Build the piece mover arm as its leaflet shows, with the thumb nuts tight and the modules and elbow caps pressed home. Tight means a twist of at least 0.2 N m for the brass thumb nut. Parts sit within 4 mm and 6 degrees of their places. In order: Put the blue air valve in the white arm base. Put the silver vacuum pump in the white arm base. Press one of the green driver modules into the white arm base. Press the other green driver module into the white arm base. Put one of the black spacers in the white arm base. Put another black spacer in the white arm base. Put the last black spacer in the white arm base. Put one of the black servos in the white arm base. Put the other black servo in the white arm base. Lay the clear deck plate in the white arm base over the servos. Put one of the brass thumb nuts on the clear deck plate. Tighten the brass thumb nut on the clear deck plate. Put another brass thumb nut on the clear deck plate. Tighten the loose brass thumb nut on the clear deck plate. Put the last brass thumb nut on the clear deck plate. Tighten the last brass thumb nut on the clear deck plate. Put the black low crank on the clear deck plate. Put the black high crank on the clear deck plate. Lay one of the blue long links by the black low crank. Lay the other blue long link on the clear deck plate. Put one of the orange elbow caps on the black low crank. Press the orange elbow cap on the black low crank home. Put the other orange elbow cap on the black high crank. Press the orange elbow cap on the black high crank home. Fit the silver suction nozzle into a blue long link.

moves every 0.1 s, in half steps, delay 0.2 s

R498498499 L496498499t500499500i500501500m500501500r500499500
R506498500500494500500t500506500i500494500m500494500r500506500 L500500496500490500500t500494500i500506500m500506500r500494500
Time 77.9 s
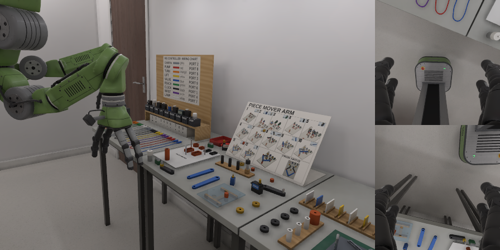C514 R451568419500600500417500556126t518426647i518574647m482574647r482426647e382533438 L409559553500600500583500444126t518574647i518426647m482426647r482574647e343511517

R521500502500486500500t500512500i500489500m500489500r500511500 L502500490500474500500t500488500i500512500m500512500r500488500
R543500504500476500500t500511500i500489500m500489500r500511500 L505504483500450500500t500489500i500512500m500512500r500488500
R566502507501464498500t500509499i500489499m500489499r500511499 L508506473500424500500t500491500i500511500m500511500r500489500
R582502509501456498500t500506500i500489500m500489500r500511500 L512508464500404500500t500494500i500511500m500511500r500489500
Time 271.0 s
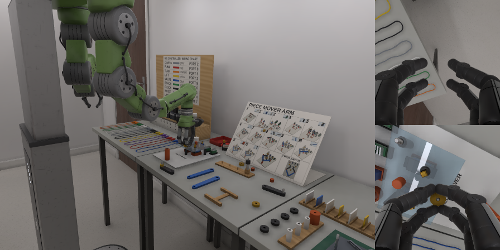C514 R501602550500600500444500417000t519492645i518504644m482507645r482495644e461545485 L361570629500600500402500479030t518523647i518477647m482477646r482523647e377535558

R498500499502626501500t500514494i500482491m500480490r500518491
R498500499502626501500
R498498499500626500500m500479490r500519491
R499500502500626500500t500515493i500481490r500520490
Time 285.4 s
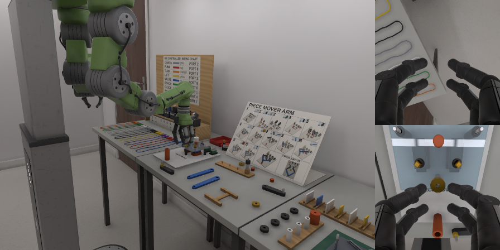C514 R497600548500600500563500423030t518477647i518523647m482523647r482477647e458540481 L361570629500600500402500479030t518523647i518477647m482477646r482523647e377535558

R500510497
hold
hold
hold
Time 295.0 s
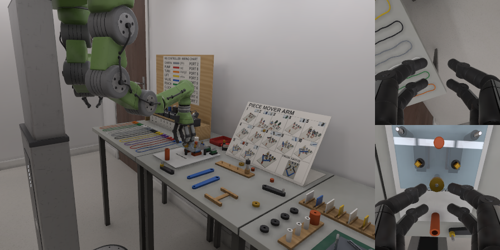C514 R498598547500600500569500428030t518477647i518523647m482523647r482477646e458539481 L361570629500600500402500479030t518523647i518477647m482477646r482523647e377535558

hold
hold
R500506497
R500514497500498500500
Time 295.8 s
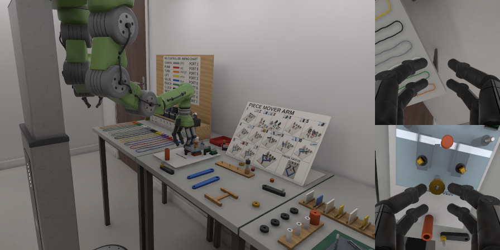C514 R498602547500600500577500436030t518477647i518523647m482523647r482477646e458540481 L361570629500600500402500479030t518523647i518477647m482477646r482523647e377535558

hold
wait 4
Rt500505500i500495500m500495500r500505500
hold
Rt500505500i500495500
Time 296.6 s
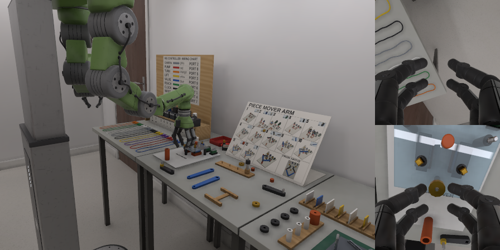C514 R498603547500600500577500436030t518477647i518523647m482523647r482477646e458541480 L361570629500600500402500479030t518523647i518477647m482477646r482523647e377535558

Rt500501500i500495500m500495500r500505500
Ri500499500m500495500r500505500
Rm500495500r500505500
Rm500495500r500505500
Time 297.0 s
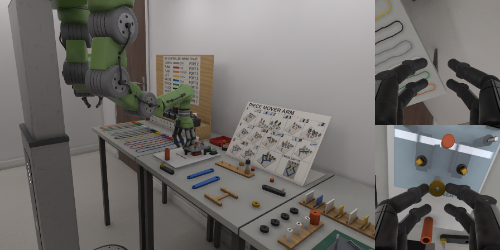C514 R498603547501600500577500436022t518481647i518519647m482517647r482483647e458541480 L361570629500600500402500479030t518523647i518477647m482477646r482523647e377535558

Rm500495500r500505500
Rm500495500r500505500
Rm500495500r500505500
Rm500495500r500505500
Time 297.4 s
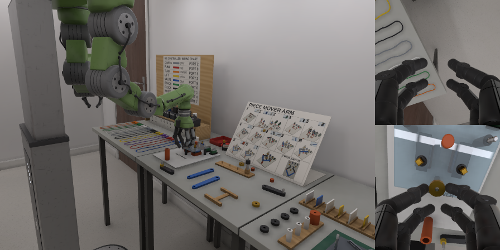C514 R498603547501600500577500436023t518480647i518519647m482512647r482488647e458541480 L361570629500600500402500479030t518523647i518477647m482477646r482523647e377535558

Rm500495500r500505500
Rt500506498i500492497m500494497r500506497
Rt500516494i500478491m500481489r500519489
Rt500524489i500466483m500470480r500530480
R500498497t500526487i500464480m500468478r500532478
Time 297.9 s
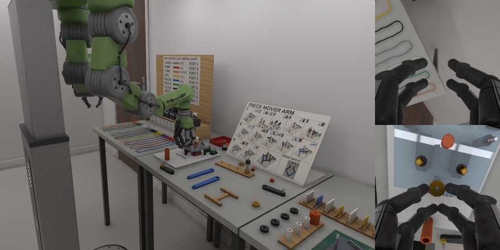C514 R498603547500600500577500436021t518481647i518518646m482506646r482494646e458541480 L361570629500600500402500479030t518523647i518477647m482477646r482523647e377535558

Rt500526487
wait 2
R497498500500518500500
R496498502500538500500
R495498504500548500500
R495498504500546500500
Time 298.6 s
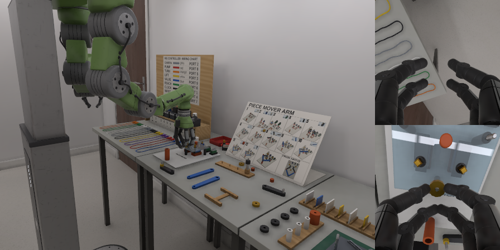C514 R498603547500600500572500430018t518483646i518517646m482505645r482495645e458541481 L361570629500600500402500479030t518523647i518477647m482477646r482523647e377535558

R496498502500530500500
hold
hold
R498498499502516501500
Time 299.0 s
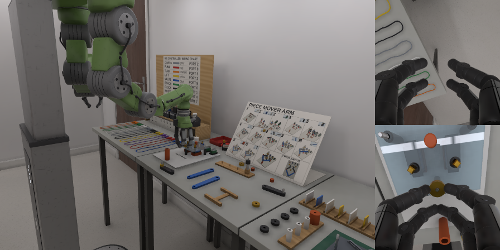C514 R497603548500600500552500414018t517483646i518517646m482505645r482495645e458541481 L361570629500600500402500479030t518523647i518477647m482477646r482523647e377535558

R497498500502530501500
R496498502500536500500
R496498502500534500500
R497498500500522500500
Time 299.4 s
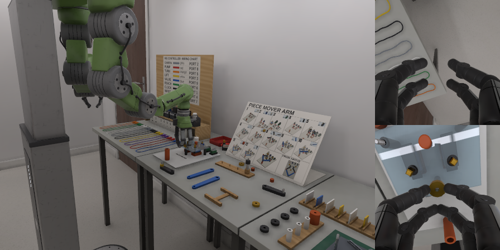C514 R497603549500600500541500409018t517483646i518517646m482505645r482495645e458542482 L361570629500600500402500479030t518523647i518477647m482477646r482523647e377535558

hold
hold
R497498500501526498500i499464481
R496498505501544498500i498464481
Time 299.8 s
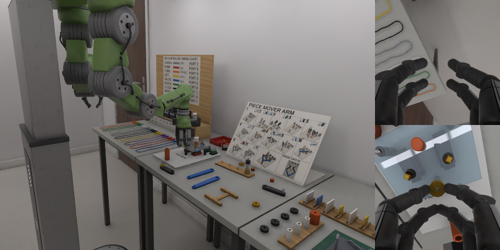C514 R497603549500600500529500404018t517483646i518517646m482505645r482495645e458542482 L361570629500600500402500479030t518523647i518477647m482477646r482523647e377535558

R496498502500536500500i498464481
R497498500i498464480
R498498499500506500500i498464480
Ri498464480
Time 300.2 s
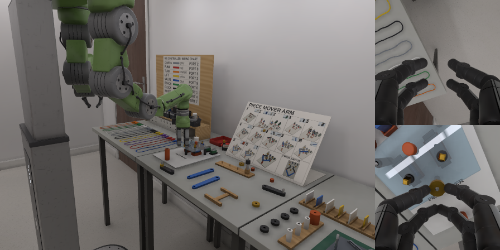C514 R496603550500600500509500400019t517483646i518517646m482505645r482495645e458543483 L361570629500600500402500479030t518523647i518477647m482477646r482523647e377535558

Ri498464480
Rt501519491i498472486m500475485r500525485
Rt500506498i499490497m500491496r500509496
Rt500499500i500501500m500501500r500499500
Rt500499500m500501500r500499500
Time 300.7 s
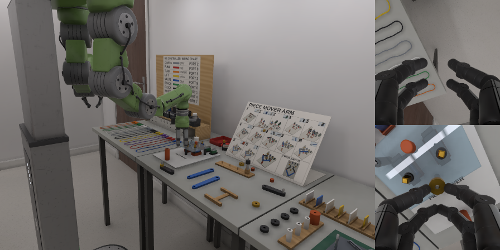C514 R496603550500600500508500400018t518483646i518517646m482505645r482495645e458543483 L360570629500600500402500479030t518523647i518477647m482477646r482523647e377535558

Rt500499500i500501500m500501500r500499500
Rt500498500i500501500m500502500r500498500
Rt500495500i500505500m500507500r500493500
Rt501492499i500507499m500514500r500485500
Rt501494500m500514501r500486501
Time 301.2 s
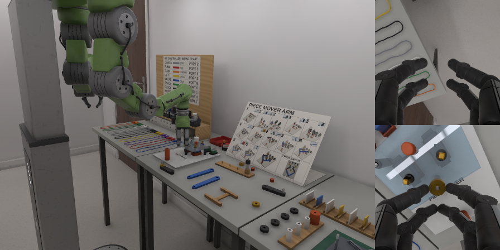C514 R496603550500600500508500400024t517480646i518520647m482508646r482493646e458543483 L361570629500600500402500479030t518523647i518477647m482477646r482523647e378535558

Rt501499500i500501500
Rt500503501i500498501
Rr500498500
Ri500498500m500501500
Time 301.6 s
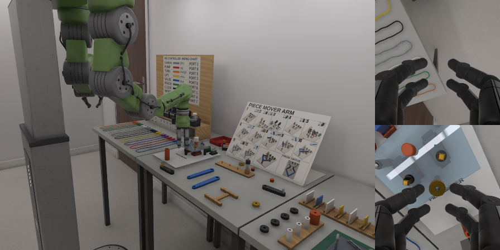C514 R496603550500600500508500400037t518473646i518526646m482521646r482479646e458543483 L361570629500600500402500479030t518523647i518477647m482477646r482523647e378535558

Rm500501500r500499500
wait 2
R500480497
R502462491500502500500t500503500i500497500m500497500r500503500
R513446473500508500500t500505499i500495499m500494499r500505499
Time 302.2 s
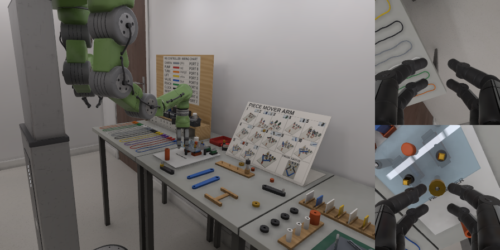C514 R496603550500600500508500400031t518477647i518523647m482523647r482477646e458543483 L361570629500600500402500479030t518523647i518477647m482477646r482523647e377535558

R529446449500518500500t500512496i500484495m500483495r500516495
R546466420500528500500t500503499i500497499m500497499r500503499
R558490398500534500500t500498501i500502501m500503501r500498501
R562504389499538502500r500493503
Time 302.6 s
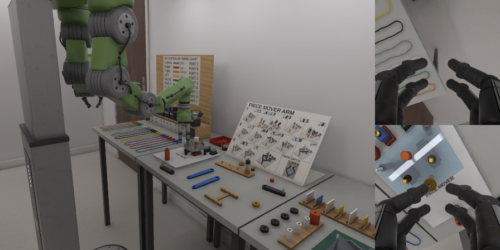C514 R499593545501600500502500400020t518482646i518518645m482517646r482482645e458540480 L361570629500600500402500479030t518523647i518477647m482477646r482523647e377535558

R563506387499540502500
R562506389500540500500
R563508387498540499500
R562508389498538499500
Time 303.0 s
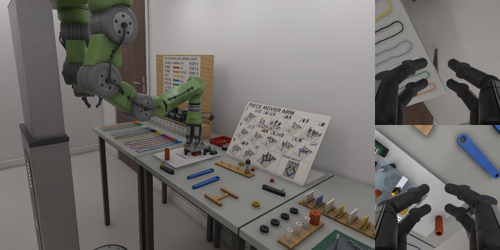C514 R511592524500600501476501403022t518481647i518519646m482519646r482481646e457542470 L361570628500600500402500479030t518523647i518477647m482477646r482523647e377535558

R562506389497538500500
R563506387497540500500
R563508387498540499500
R563508387498540499500
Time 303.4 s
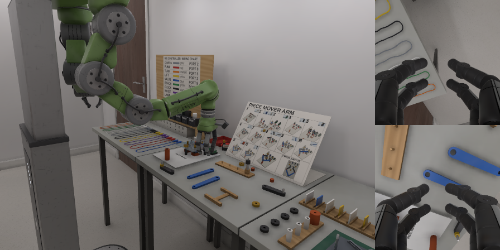C514 R524594502500600501451501413023t518480647i518520646m482520646r482480647e458543464 L361570629500600500402500479030t518523647i518477647m482477646r482523647e377535558

R563506387498540499500
R563506387498540499500
R562508386498538499500
R563506387498538499500
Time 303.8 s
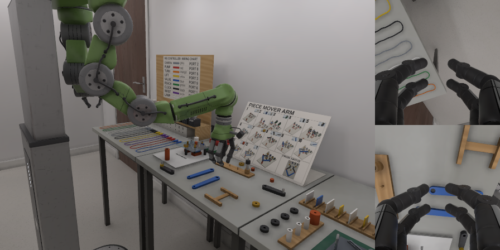C514 R537595480500600501428501430023t518480647i518520646m482520646r482480647e463543461 L361570629500600500402500479030t518523647i518477647m482477646r482523647e377535558

R563506387498540499500
R561508391498540499500
R557512395498536499500
R545526418498528499500
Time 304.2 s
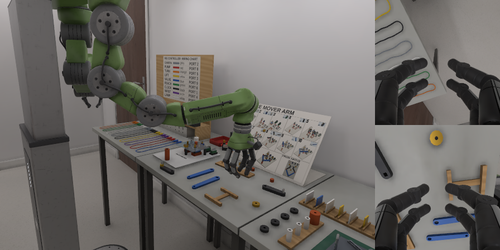C514 R550597457500600501412500452023t518480647i518520646m482520646r482480647e474542456 L361570628500600500402500479030t518523647i518477647m482477646r482523647e377535558

R530542445498520499500
R513550473
R506544489
R500526497
